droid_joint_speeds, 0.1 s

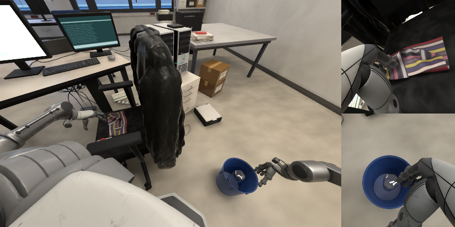R joints 63 62 -100 84 -90 35 -133, 540 -272 477, -44 27 -86, 88 -7 -47, 91, tips 10 -3 134, 25 105 136, 7 105 136, -11 105 132. L joints -40 62 30 90 100 -48 -51, 275 757 547, 6 4 -100, -98 20 -5, 104, tips 8 16 129, 25 -110 136, 7 -112 135, -11 -112 131. Torso joints 478. Camera 121 44 1178, 59 37 -72, 53 -85 0

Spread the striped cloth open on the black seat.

[0.00, 0.00, 0.00, 0.00, 0.00, 0.00, 0.00, 0.12, 0.000, 0.000, 0.000, 0.000, 0.000, 0.000, 0.000, 0.000, 0.000, 0.000, 0.000, 0.000, 0.50, -0.26, 0.24, -0.64, 0.51, -0.48, -1.18, 0.09, 0.001, -0.022, 0.006, -0.001, 0.031, 0.007, 0.000, 0.039, 0.000, 0.000, 0.036, 0.000, 0.000]
